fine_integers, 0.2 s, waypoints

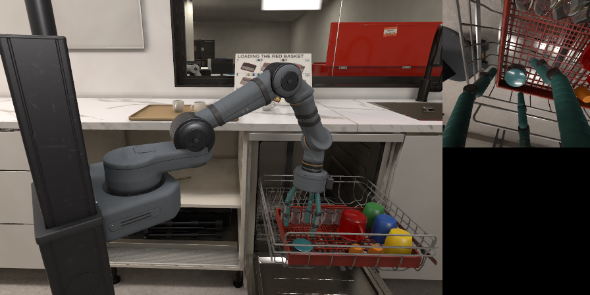R 555 -159 412, -13 -3 -99, 95 30 -13, 89. Base. Camera -113 -624 958, 55 77 -33, 81 -58 0
55470,-15874,41156,-18052,-24625,1578,8870,0,0,0

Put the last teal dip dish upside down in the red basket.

54655,-10176,50595,-16512,-24999,701,8815,1,0,4
